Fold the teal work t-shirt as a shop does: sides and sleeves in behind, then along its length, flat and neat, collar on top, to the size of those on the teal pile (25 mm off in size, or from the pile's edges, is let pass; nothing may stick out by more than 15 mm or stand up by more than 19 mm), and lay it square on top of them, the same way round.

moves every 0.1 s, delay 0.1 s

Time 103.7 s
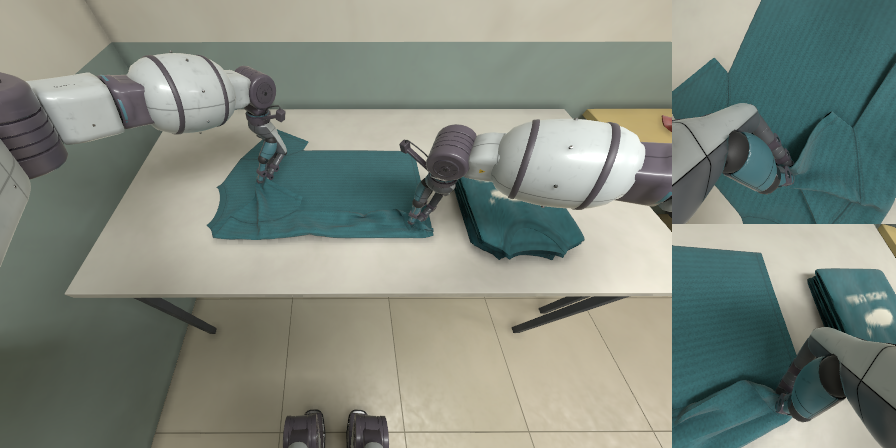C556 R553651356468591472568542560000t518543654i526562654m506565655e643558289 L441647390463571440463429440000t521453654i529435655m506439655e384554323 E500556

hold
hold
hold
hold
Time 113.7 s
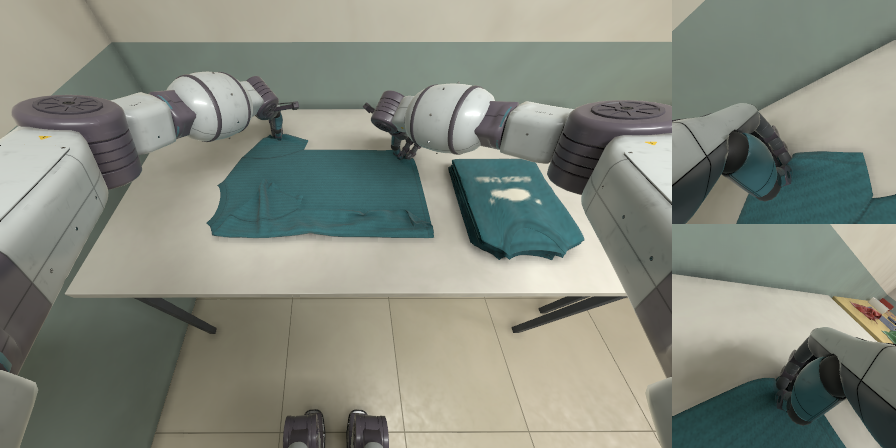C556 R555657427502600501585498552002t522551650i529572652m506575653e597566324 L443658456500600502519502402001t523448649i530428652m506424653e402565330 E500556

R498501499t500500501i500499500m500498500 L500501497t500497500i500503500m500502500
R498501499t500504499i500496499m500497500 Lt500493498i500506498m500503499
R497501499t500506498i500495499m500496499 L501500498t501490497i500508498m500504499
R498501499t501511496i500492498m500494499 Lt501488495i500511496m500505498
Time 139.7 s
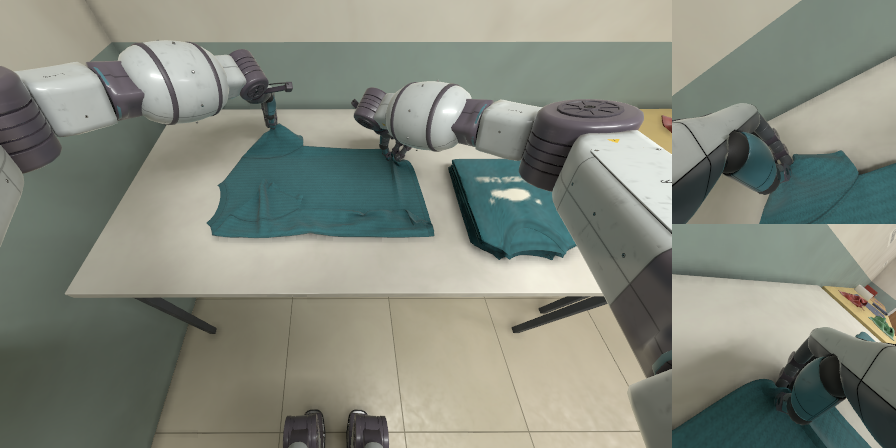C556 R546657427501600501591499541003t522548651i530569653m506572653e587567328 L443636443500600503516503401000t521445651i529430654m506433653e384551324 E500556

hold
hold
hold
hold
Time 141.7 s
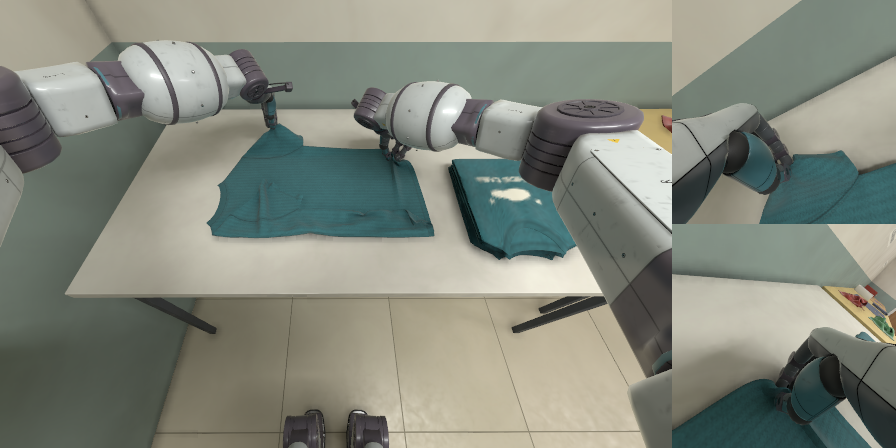C556 R546657427501600501591499541003t522548651i530569653m506572653e587567328 L443636443500600503516503401000t521445651i529430654m506433653e384551324 E500556

hold
hold
hold
hold
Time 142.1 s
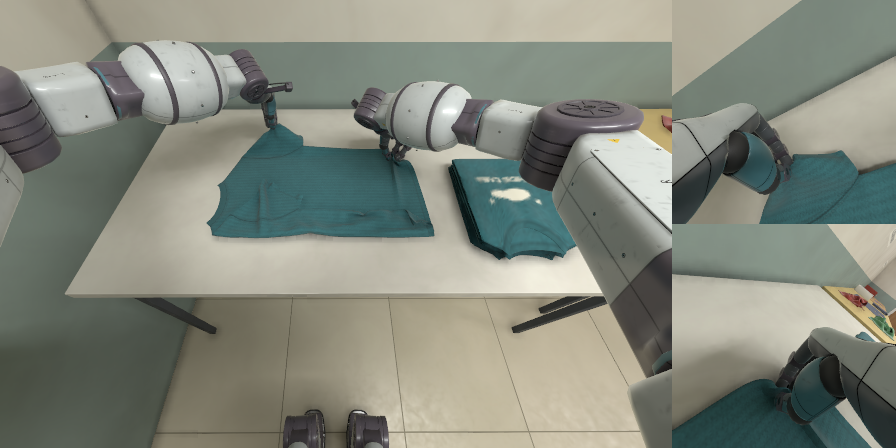C556 R546657427501600501591499541003t522548651i530569653m506572653e587567328 L443636443500600503516503401000t521445651i529430654m506433653e384551324 E500556

hold
hold
hold
hold
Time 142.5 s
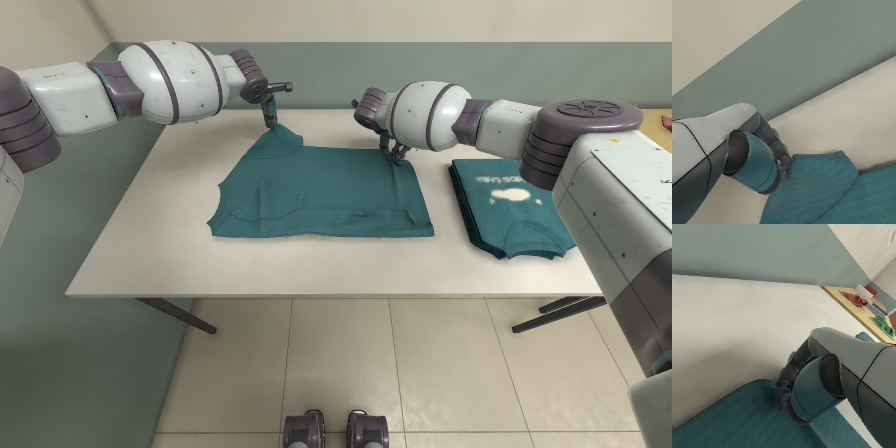C556 R546657427501600501591499541003t522548651i530569653m506572653e587567328 L443636443500600503516503401000t521445651i529430654m506433653e384551324 E500556

hold
hold
hold
hold
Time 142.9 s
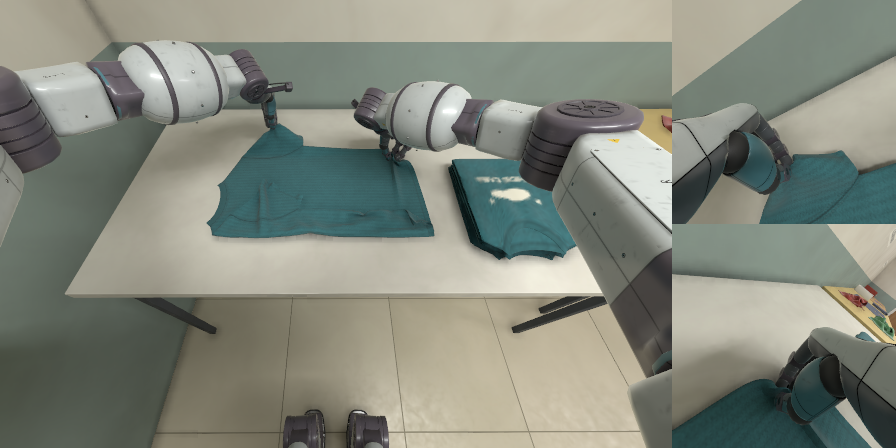C556 R546657427501600501591499541003t522548651i530569653m506572653e587567328 L443636443500600503516503401000t521445651i529430654m506433653e384551324 E500556

hold
hold
hold
hold
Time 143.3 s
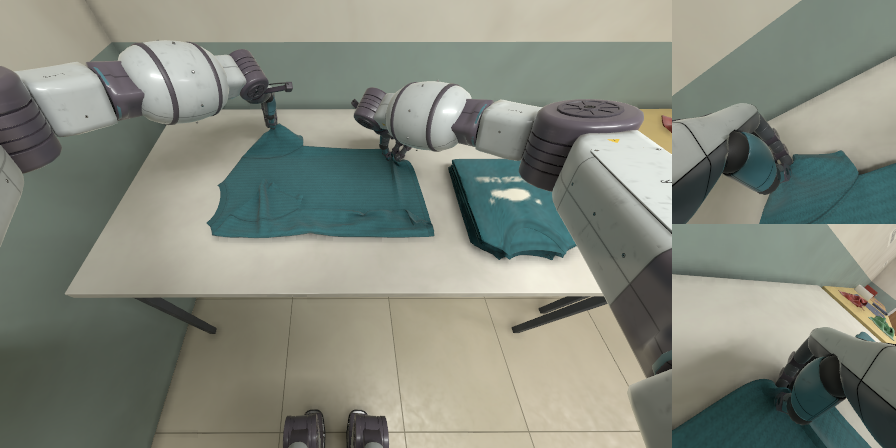C556 R546657427501600501591499541003t522548651i530569653m506572653e587567328 L443636443500600503516503401000t521445651i529430654m506433653e384551324 E500556

hold
hold
hold
hold
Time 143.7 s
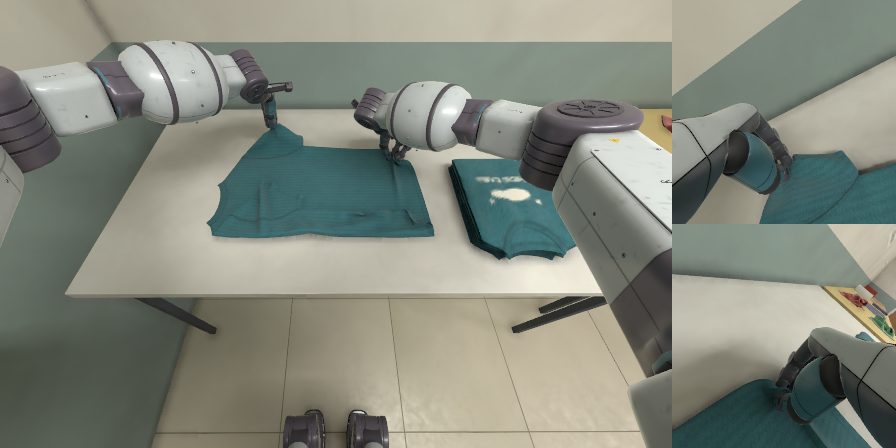C556 R546657427501600501591499541003t522548651i530569653m506572653e587567328 L443636443500600503516503401000t521445651i529430654m506433653e384551324 E500556

hold
hold
hold
hold
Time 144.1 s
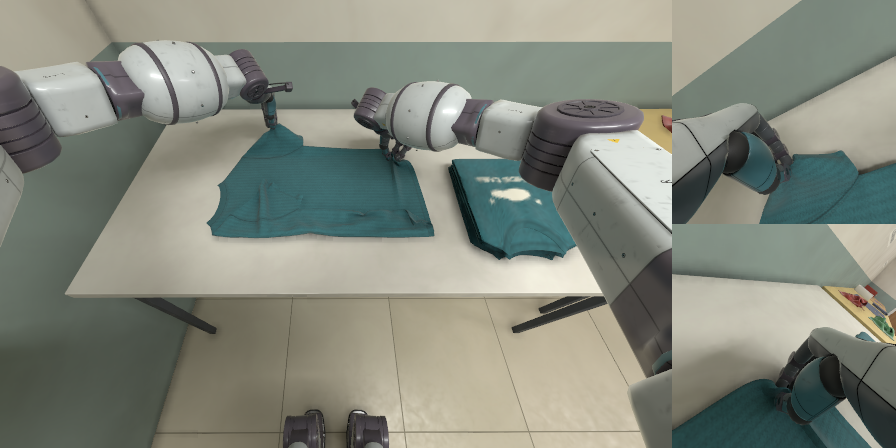C556 R546657427501600501591499541003t522548651i530569653m506572653e587567328 L443636443500600503516503401000t521445651i529430654m506433653e384551324 E500556

hold
R501500499500499500500t501503499i500498499
R501498499500498500500t501508498i500495499m500498500
R501496498500498500500i500494498m500498499
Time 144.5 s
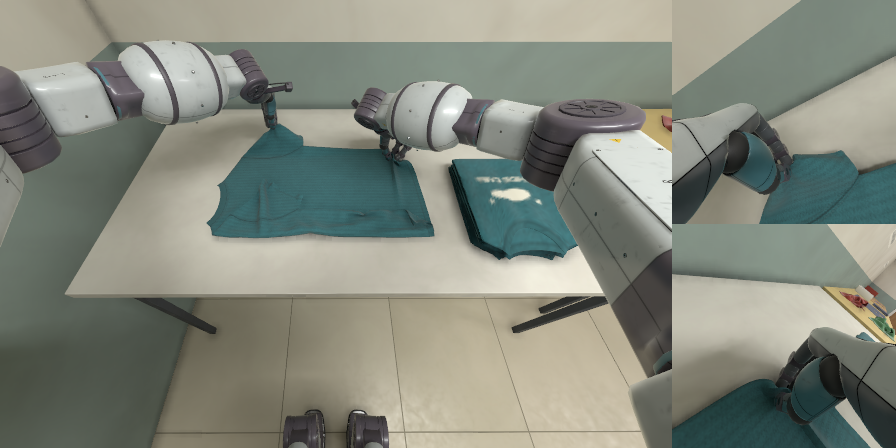C556 R547657427501600501591498542002t522548651i530569653m506571653e588567327 L443636443500600503516503401000t521445651i529430654m506433653e384551323 E500556

R500494497500497500500t501508497m500498499
R500492497500497500500t501509498i499493498m500498500
R500492497500497500500t501509497m500498500
R501492498500497500500
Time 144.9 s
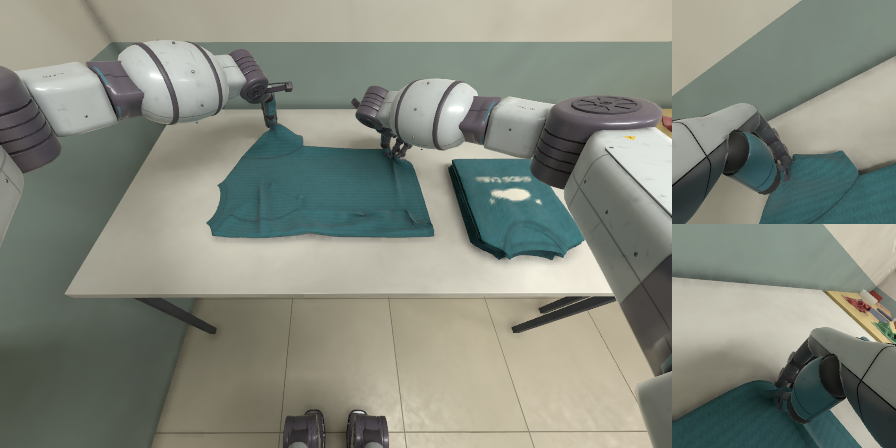C556 R547654426502600501589498546000t522549652i529569654m506569653e592565327 L443636443500600503516503401000t521445651i529430654m506433653e384551323 E500556

R500492498500497500500t501510497i500492497m500498499
R500492498500497500500
R500493497500497501500
R501495498499497501500
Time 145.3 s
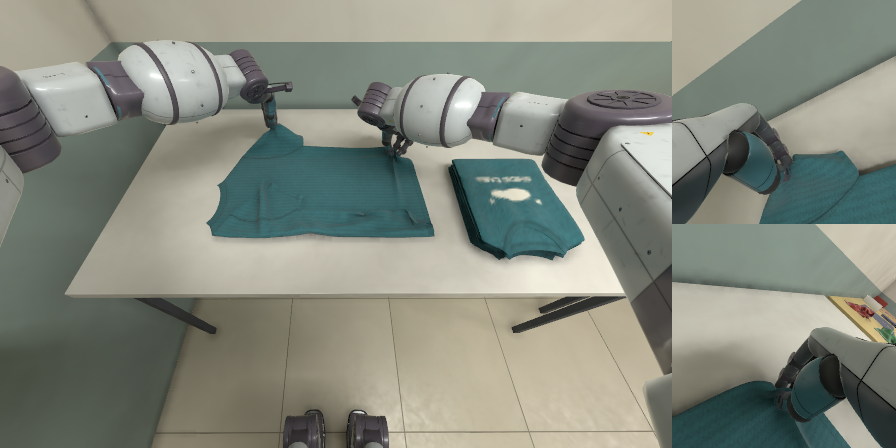C556 R547650425501600501586498550000t522549652i530569654m506569653e595563326 L443636443500600503516503401000t521445651i529430654m506433653e384551323 E500556

R501496499499498500500
hold
L500501500
hold
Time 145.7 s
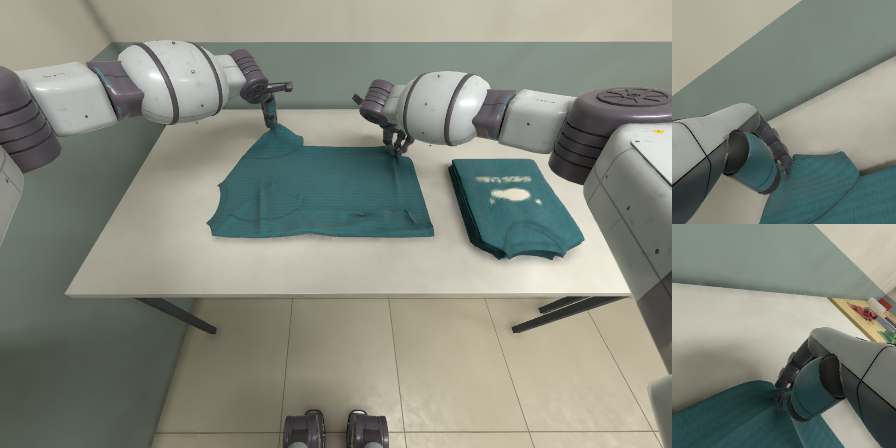C556 R547649424501600501586499552000t522549652i530569654m506569653e596562326 L443636443500600503516503401000t521445651i529430654m506433653e384551323 E500556

hold
hold
hold
hold
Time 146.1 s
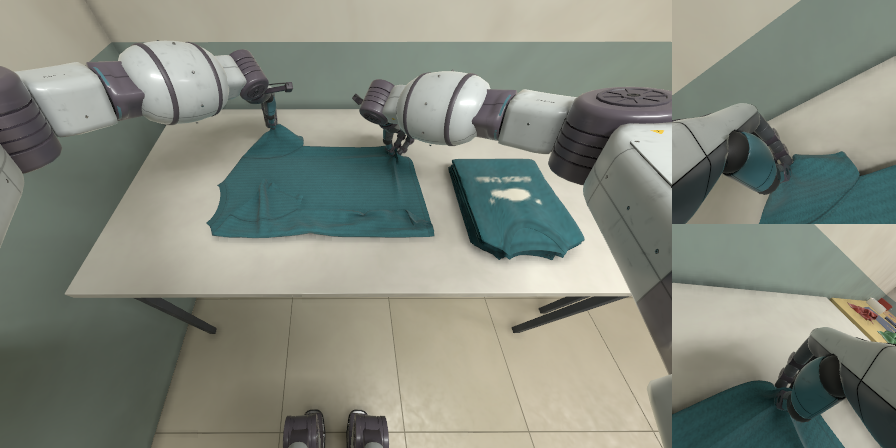C556 R547649424501600501586499552000t522549652i530569654m506569653e596562326 L443636443500600503516503401000t521445651i529430654m506433653e384551323 E500556

hold
hold
hold
hold
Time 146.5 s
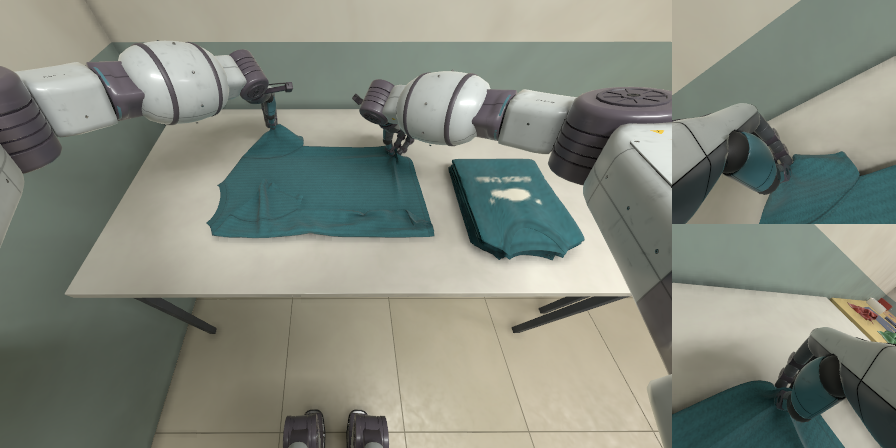C556 R547649424501600501586499552000t522549652i530569654m506569653e596562326 L443636443500600503516503401000t521445651i529430654m506433653e384551323 E500556

hold
hold
hold
hold
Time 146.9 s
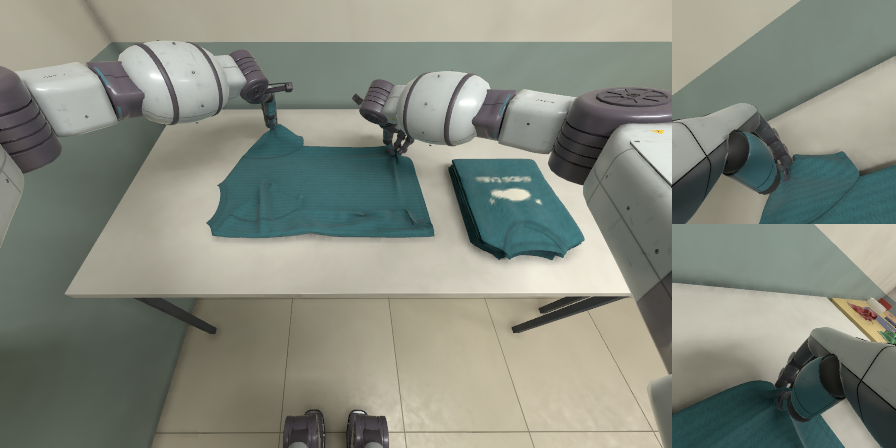C556 R547649424501600501586499552000t522549652i530569654m506569653e596562326 L443636443500600503516503401000t521445651i529430654m506433653e384551323 E500556

hold
hold
hold
hold
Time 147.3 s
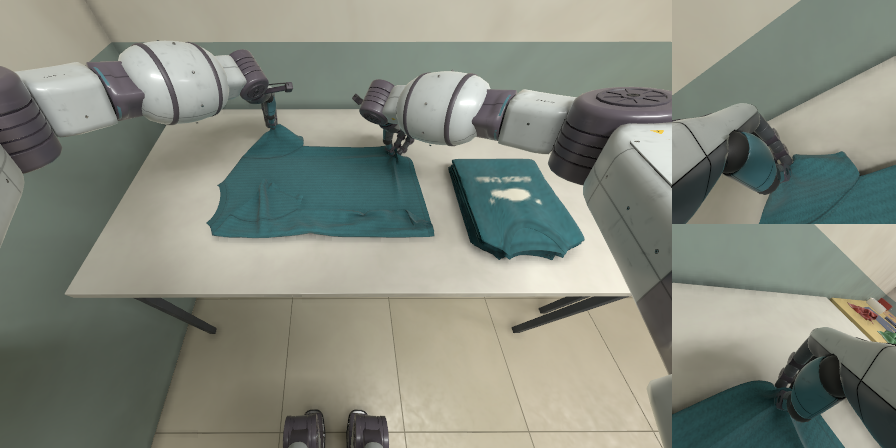C556 R547649424501600501586499552000t522549652i530569654m506569653e596562326 L443636443500600503516503401000t521445651i529430654m506433653e384551323 E500556

hold
hold
hold
hold
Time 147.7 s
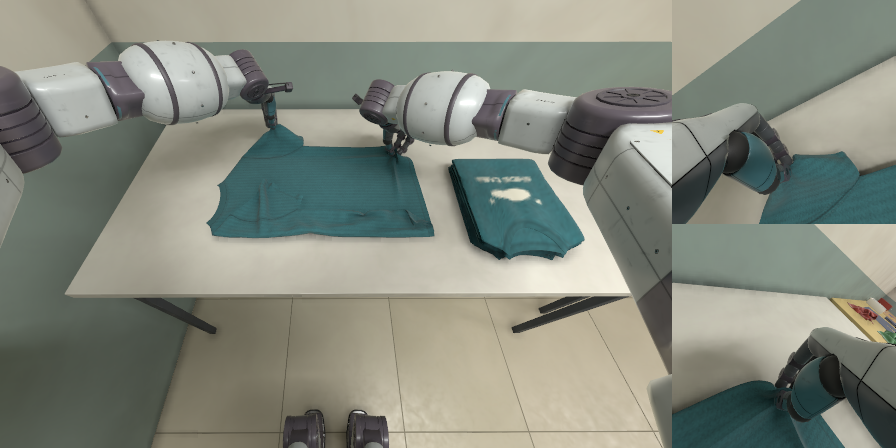C556 R547649424501600501586499552000t522549652i530569654m506569653e596562326 L443636443500600503516503401000t521445651i529430654m506433653e384551323 E500556

R500498499500498500500 L500497498500501500500
R500497498500496500500 L500494496
R501496497500494500500 L500490493
R501496496500493500500 L500489491500501500500
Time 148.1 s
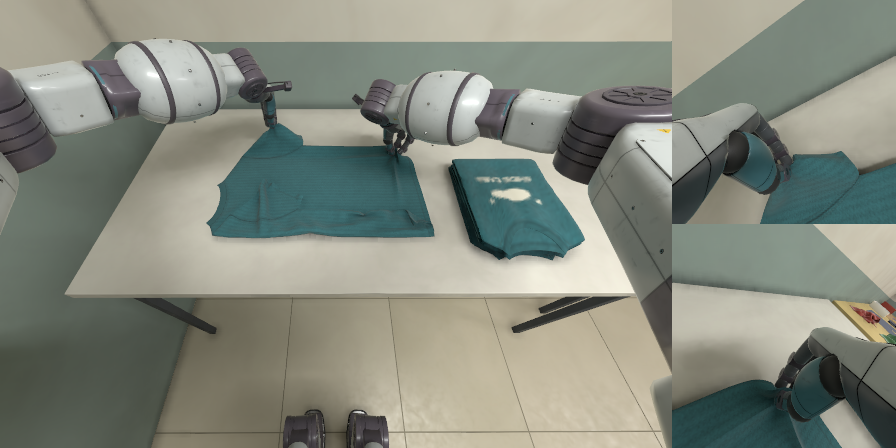C556 R547648423501600500583499556000t522549652i530569654m506569653e598561325 L443634441500600503515503401000t521445651i529430654m506433653e382550322 E500556

R501495496500492501500 L499488491500502500500
R501495496500491501500 L500488490500502500500e490490495
R501495496500490500500e514491495 L500488488500502500500
R501495495500489500500 L500488487500502500500
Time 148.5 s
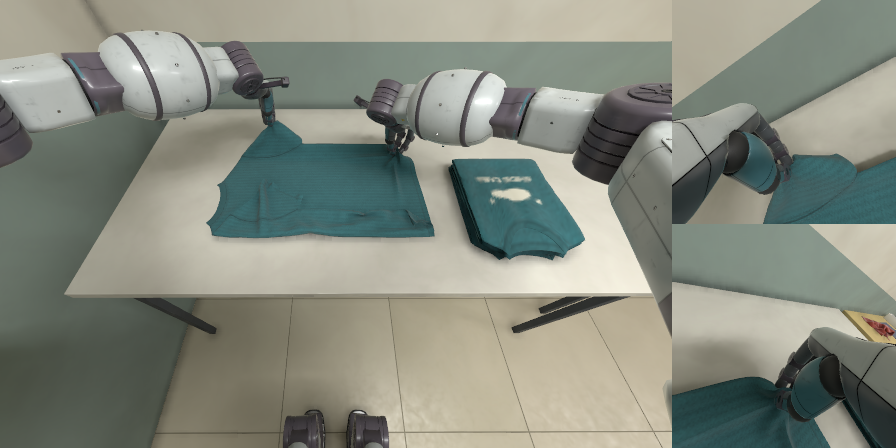C556 R547646422501600501574499567000t522549652i530569654m506569653e604558322 L443629437500600503512503401000t521445651i529430654m506433653e377546320 E500556

R501494495500488501500 L500487486500502500500
R502495494499488501500 L499489484499502500500
R501497494499487501500 L500490484499503500500
R501497494499486501500 L500491484500503500500
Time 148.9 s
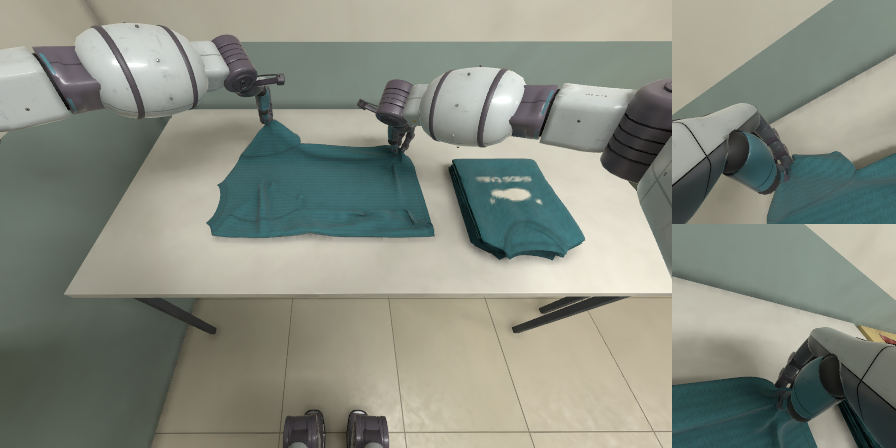C556 R547644419500600500560499580000t522549652i530569654m506568653e610555319 L443624430500600504509504400000t521445651i529430654m506433653e371544316 E500556

R502498493499485501500 L500492483500503500500
R502498493500485501500 L500493482500503500500e488493490
R501498493500486501500 L500493482500503500500
R501498493499486501500 L500494482500503500500
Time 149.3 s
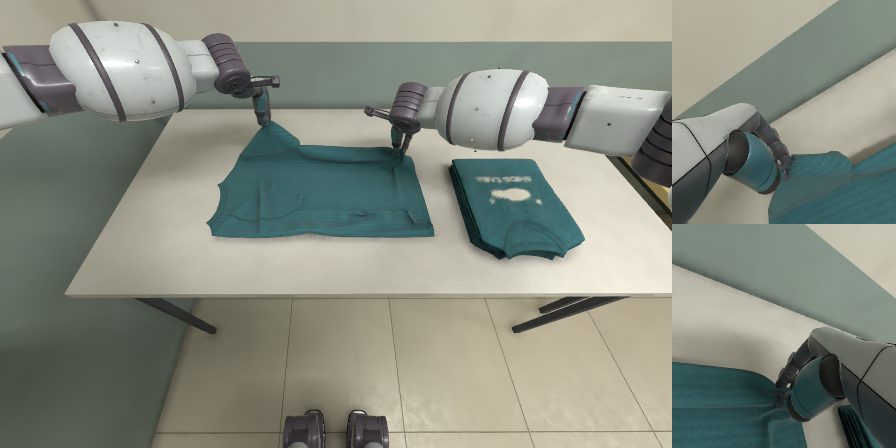C556 R548643417500600500541500591000t522549652i530569654m506568653e617553315 L443620423500600505504505400000t521445651i529430654m506433653e365542312 E500556

R501500493499485501500 L499497482499503500500
R501499494499486501500 L500497483500503499500
R501499494499487501500 L500497483500503499500
R501499494499487501500 L500498483500503500500
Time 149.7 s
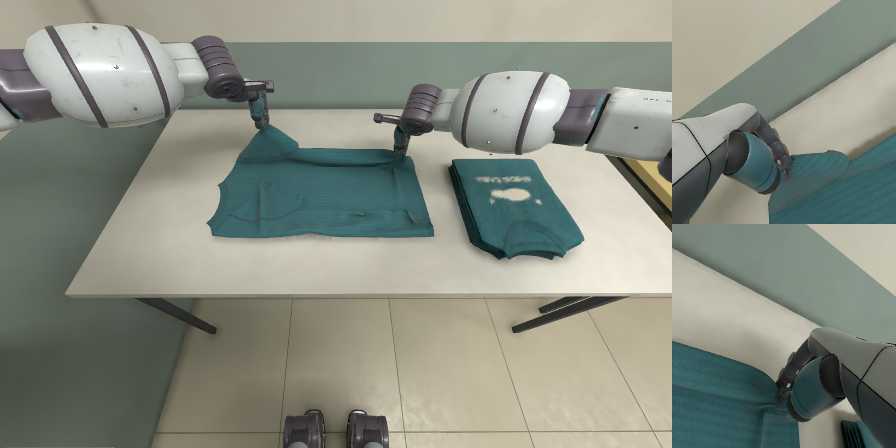C556 R548643413500600498520502598000t522549652i530569654m506568653e623552311 L443619415500600505500505400000t522445651i529430654m506433653e360542307 E500556

R501499495499488500500 L500498486500503500500e492495492
R501500495499490500500 L500499488500503500500
R501501496499492501500 L500499489
R501501496499493501500 L499501491500501500500
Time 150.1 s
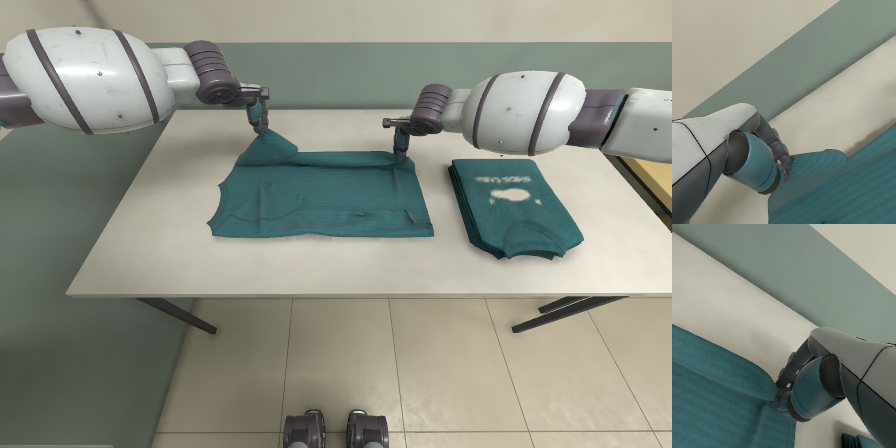C556 R549643411500600497505503600000t522549652i530569654m506568653e626551308 L442619409500600505496505400000t522445651i529430654m506433653e357541304 E500556

hold
L500500499
L500500500499500500500
hold
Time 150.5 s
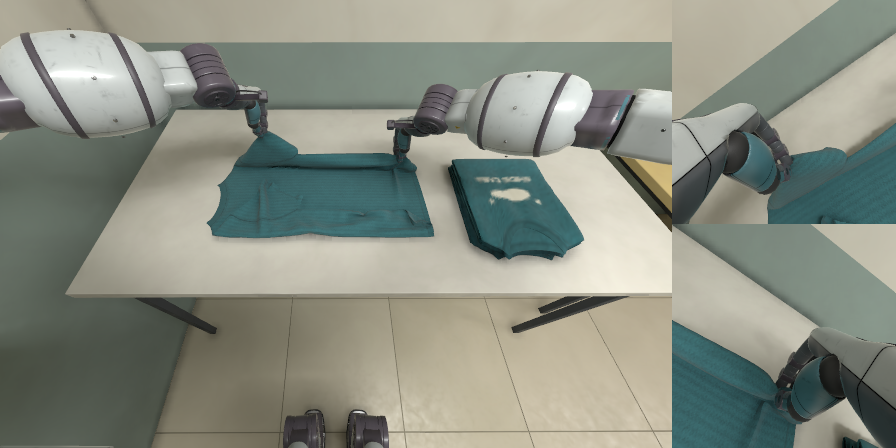C556 R549643411500600497501503600000t522549652i530569654m506568653e627551308 L442619408500600505495505400000t522445651i529430654m506433653e356541303 E500556

hold
hold
hold
hold
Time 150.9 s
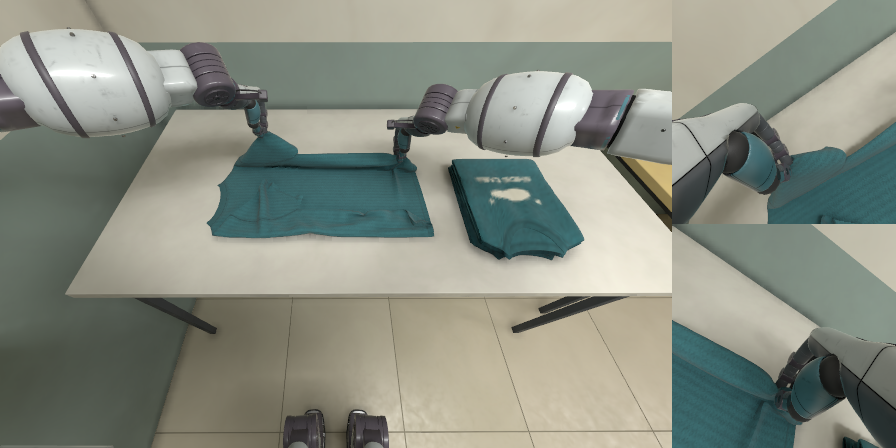C556 R549643411500600497502503600000t522549652i530569654m506568653e627551308 L442619408500600505495505400000t522445651i529430654m506433653e356541303 E500556

hold
hold
R500500499500498500500 L500500496501501500500
R500500498501495500500 L500501492
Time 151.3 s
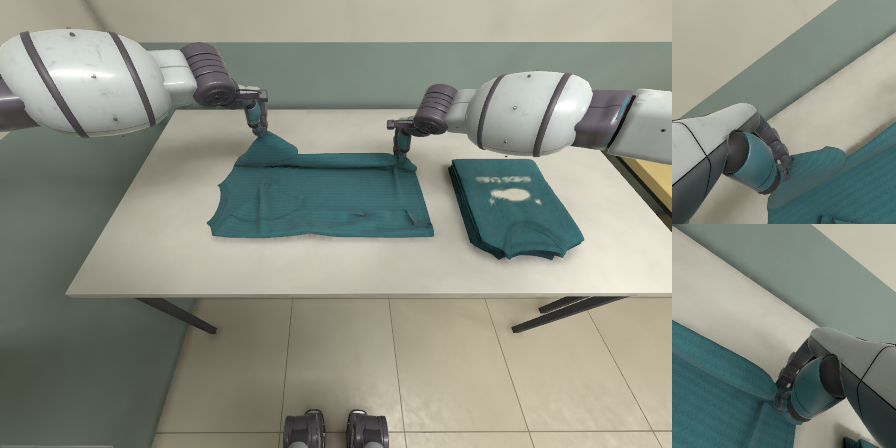C556 R549643411500600496500504600000t522549652i530569654m506568653e627551307 L442619407500600506495506400000t522445651i529430654m506433653e356541302 E500556

R500500497501494500500 L500502489502501500500
R500501496501493500500 L500502488502502500500
R500501496501492500500 L499504486502502500500
R501501496501492500500 L500505485502502499500
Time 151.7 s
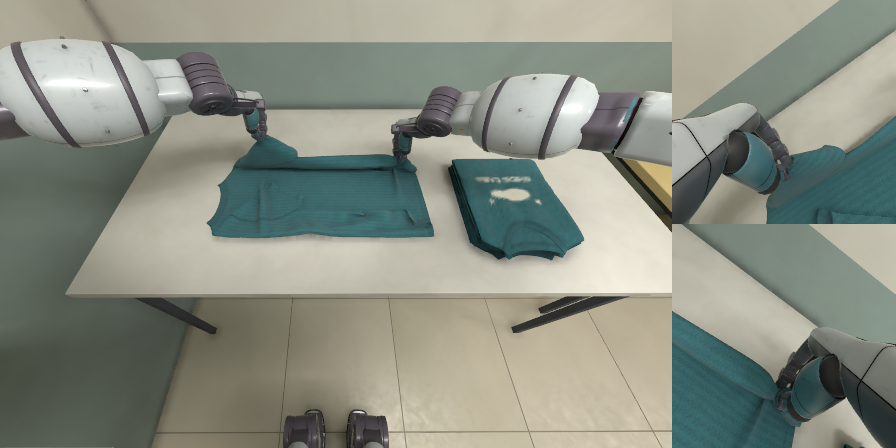C556 R549643409500600498490502599000t522549652i530569654m506568653e629551306 L442620402500600509492509401000t522445651i529430654m506433653e352543299 E500556

R501501495501491501500 L500506484502502499500
R501502495501490501500 L500506484503502500500e492503490
R501502495501490501500 L500508483503502500500e491502489
R500502495501490501500 L499509483503503500500
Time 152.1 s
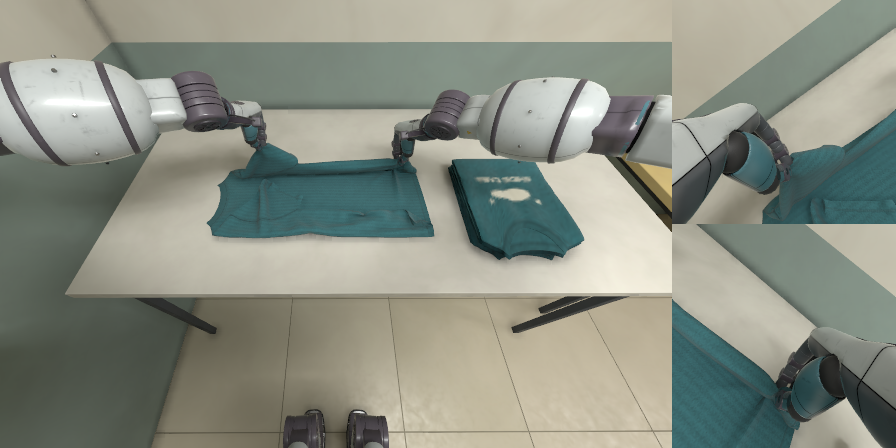C556 R549644407500600500476500597000t522549652i530569654m506568653e632550303 L442622395501599513489513401000t522445651i529430654m506433653e348544294 E500556

R500503495502490500500 L499510484502503500500
R500503495502491501500 L499511484502503499500
R501503495501491501500 L500511485503503499500
R501503496501491501500 L499512485503503500500
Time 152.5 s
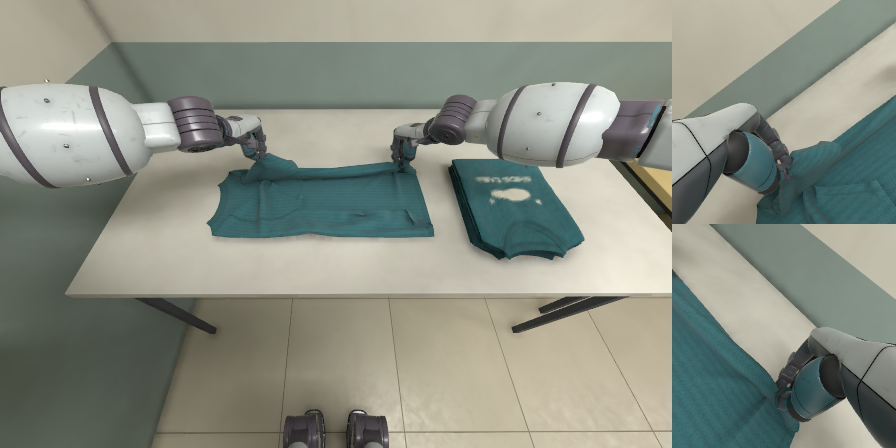C556 R549645405499600503462497592000t522549652i530569654m506568653e634550301 L442627388503599517485517403000t522445651i529430654m506433653e345548289 E500556

R501504496501491501500 L500513486502503500500
R501504496501492501500 L500515487502503499500
R501504496501492501500e502496499 L500516488502502499500e495507492
R501504496501493501500e502495499 L499517488502502499500e496507493
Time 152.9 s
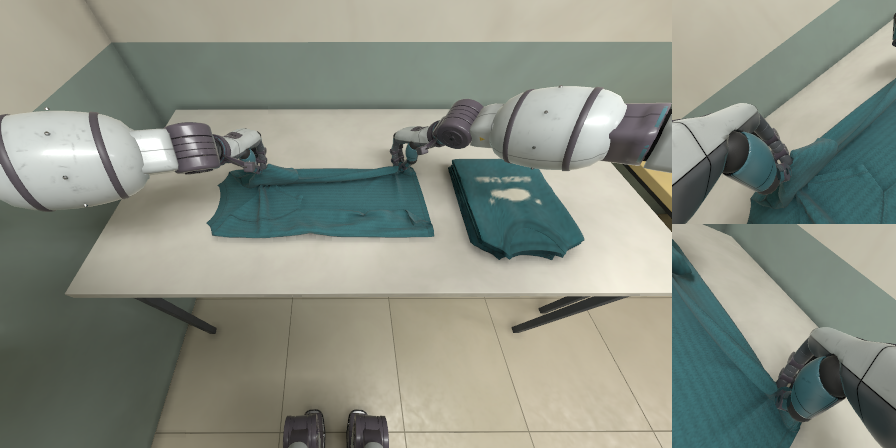C556 R549647403498600504450495586000t522549652i530569654m506568653e635549300 L442633382504598520481521404000t522445651i529430654m506433653e342551285 E500556

R501505497501493501500 L499517490502503499500e497508493
R501505497501494501500 L499518491502503500500e497509493
R501504498501495501500 L500517492502502500500e498509494
R501505498501495501500 L500517492502502499500e499509495
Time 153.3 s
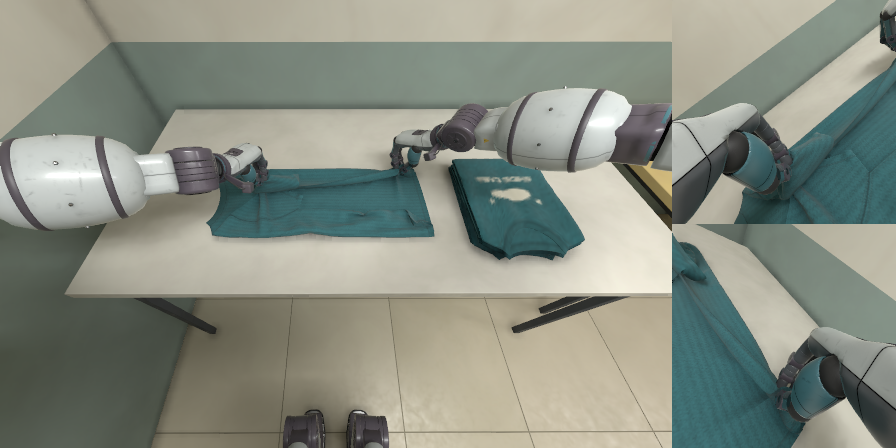C556 R549649402496600506442493581000t522549652i530569654m506568653e636548299 L442641378505597523478524405000t522445651i529430654m506433653e341555282 E500556

R501504498501496501500 L500515494
R500504497500497500500 L499514495501502500500
R500502498500497500500 L500510496
R500502499500497501500 L500509497
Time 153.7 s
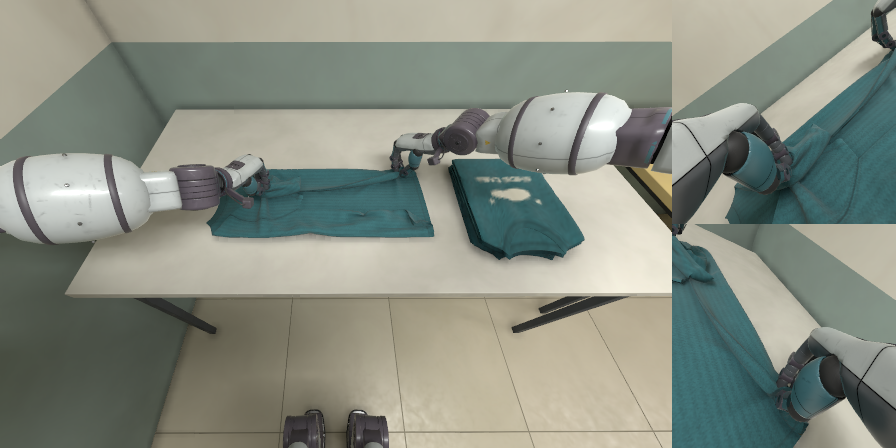C556 R549650401495600507438492578000t522549652i530569654m506568653e636549299 L441646376506597525476525406000t522445651i529430654m506433653e340558280 E500556

L500506498
R500501500
hold
hold
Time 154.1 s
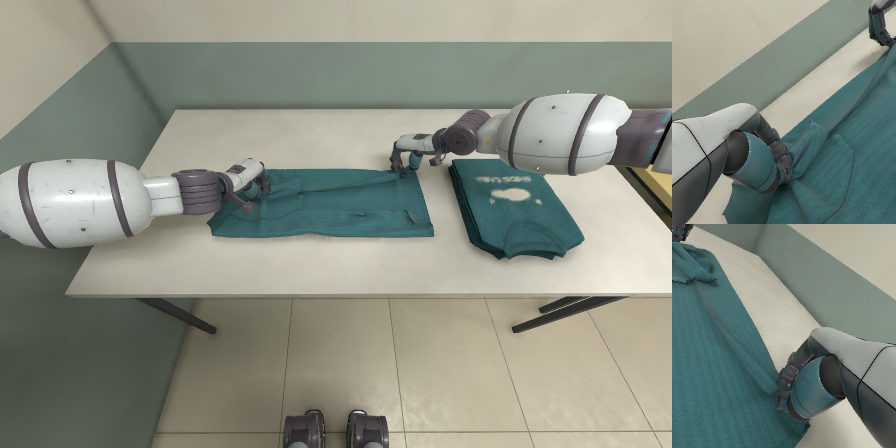C556 R549651401494600506437491577000t522549652i530569654m506568653e636549299 L441648376506597525475525406000t522445651i529430654m506433653e340559280 E500556

hold
R501501499 L500501498501500499500
L499501496502500499500
R501502498 L498502493502501500500
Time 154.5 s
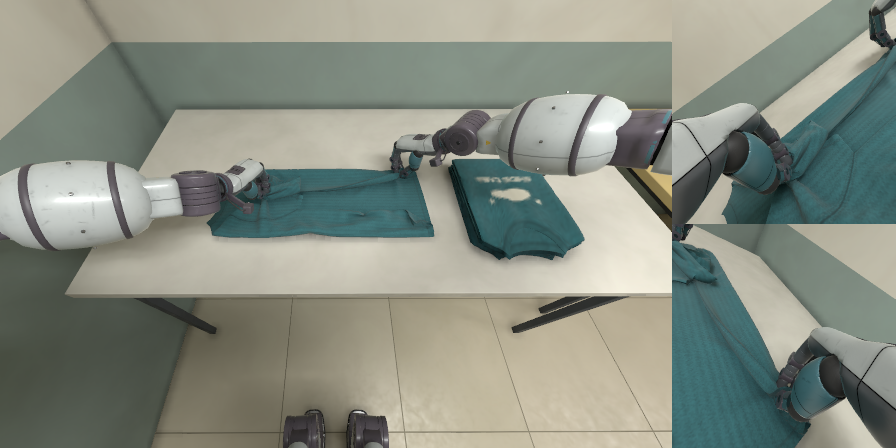C556 R550651401494600506437491577000t522549652i530569654m506568653e636549299 L441648375507596526476527407000t522445651i529430654m506433653e340559279 E500556

R501502498 L499502491502501500500
R502502498 L498502491503500499500
R502502498 L498502491503499499500
R502502498 L498503490503500499500
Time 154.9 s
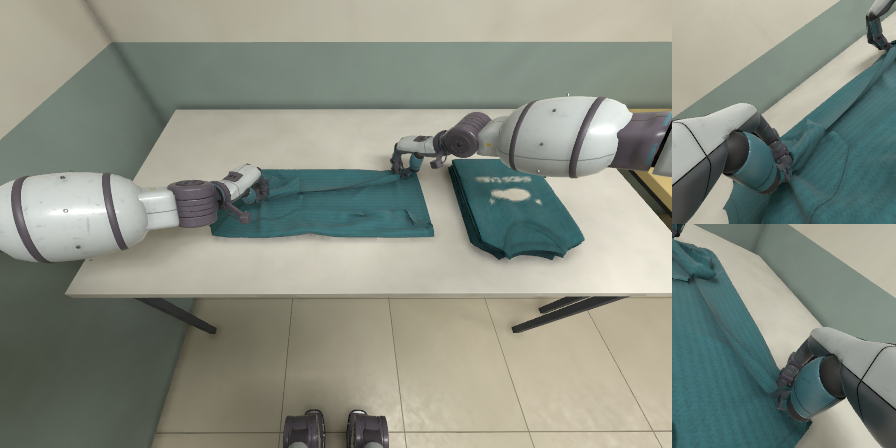C556 R550652400494600506437491577000t522549652i530569654m506568653e636550298 L440649371508595530476531408000t522445651i529430654m506433653e338561275 E500556

R502502498 L499503491503500499500
R501502498 L498503493502500500500
R501502499 L498502495502500500500
L499501497
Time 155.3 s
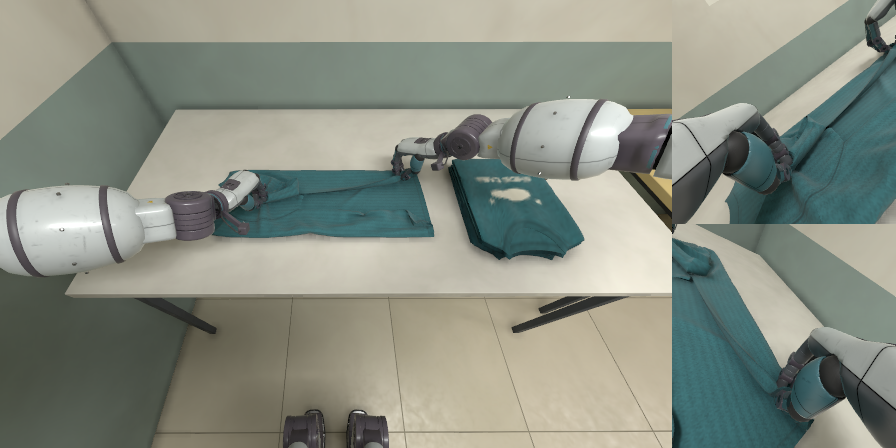C556 R551653399494600506437491577000t522549652i530569654m506568653e637550298 L440650368509594533476534409000t522445651i529430654m506433653e337563272 E500556

hold
hold
hold
hold
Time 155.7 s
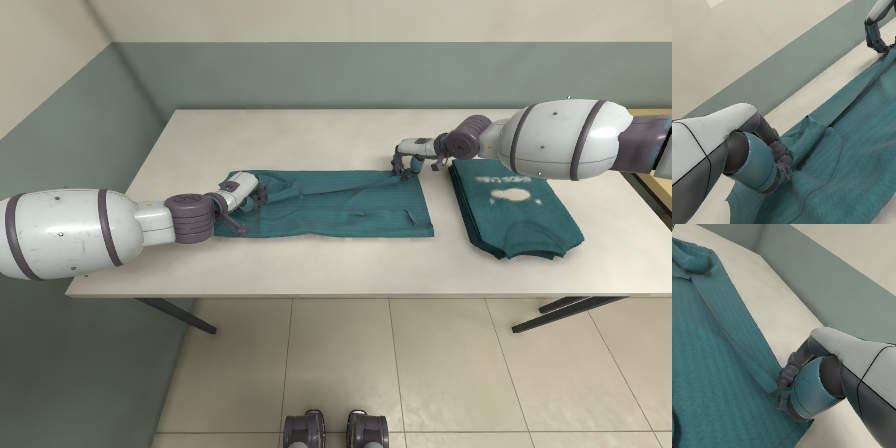C556 R551653399494600506437491577000t522549652i530569654m506568653e637550298 L440650368509594533476534409000t522445651i529430654m506433653e337563271 E500556

hold
hold
hold
hold
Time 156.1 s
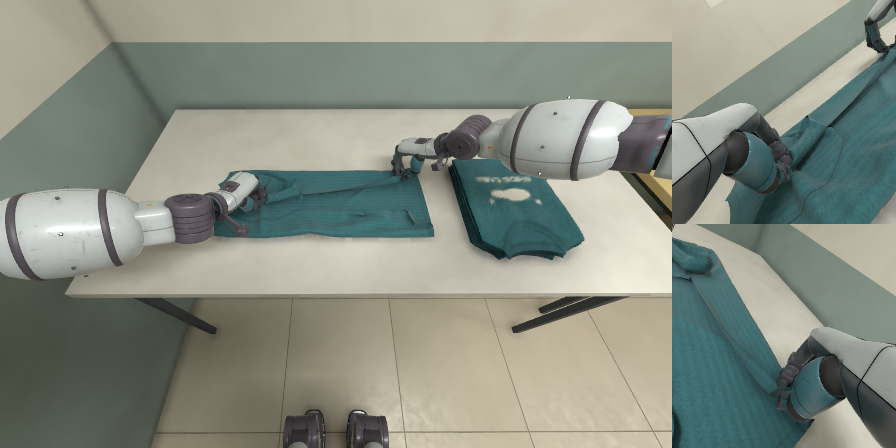C556 R551653399494600506437491577000t522549652i530569654m506568653e637550298 L440650368509594533476534409000t522445651i529430654m506433653e337563271 E500556

hold
hold
hold
hold
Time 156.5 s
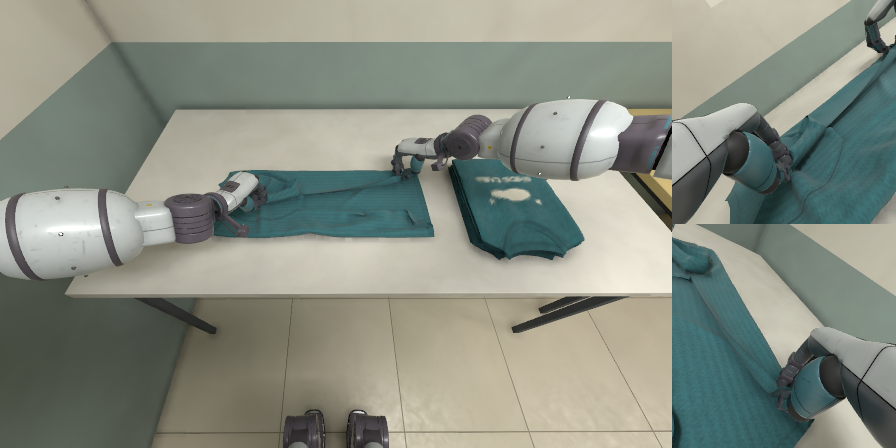C556 R551653399494600506437491577000t522549652i530569654m506568653e637550298 L440650368509594533476534409000t522445651i529430654m506433653e337563271 E500556

hold
hold
hold
hold
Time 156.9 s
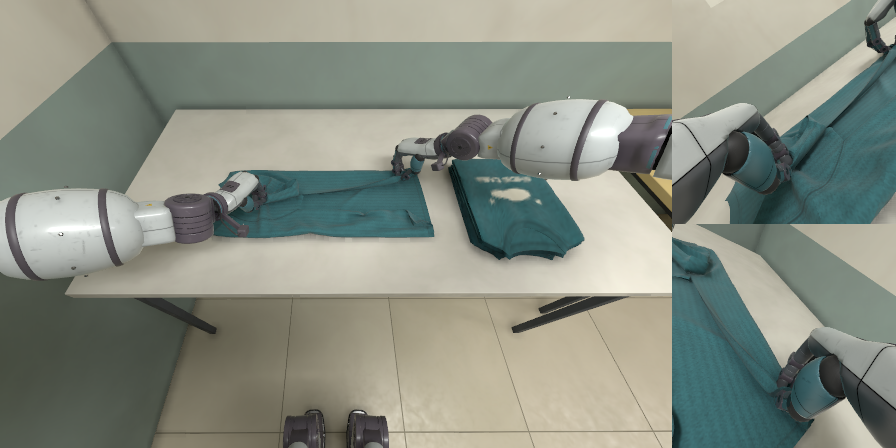C556 R551653399494600506437491577000t522549652i530569654m506568653e637550298 L440650368509594533476534409000t522445651i529430654m506433653e337563271 E500556

hold
hold
hold
hold
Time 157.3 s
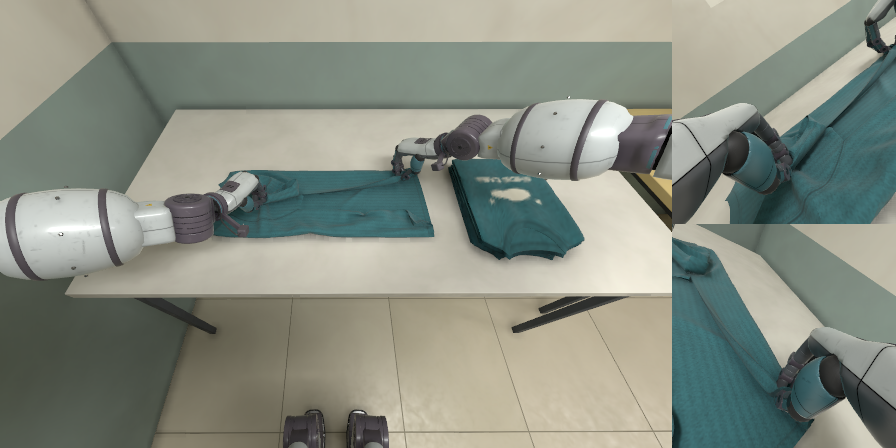C556 R551653399494600506437491577000t522549652i530569654m506568653e637550298 L440650368509594533476534409000t522445651i529430654m506433653e337563271 E500556

hold
hold
hold
hold
